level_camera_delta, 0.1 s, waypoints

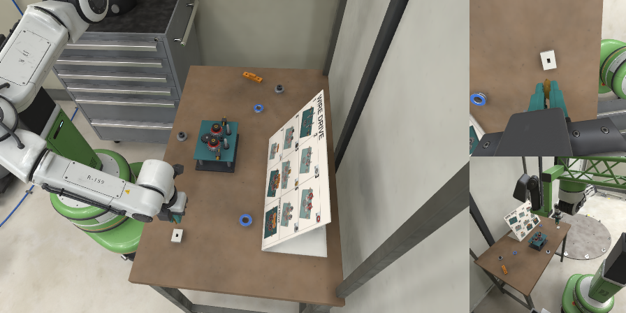R -221 839 358, -1 100 -1, -99 0 12, 11. Base. Camera 935, -5 83 56, 100 6 0

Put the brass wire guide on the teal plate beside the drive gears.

R538460587500500500489 B500500500
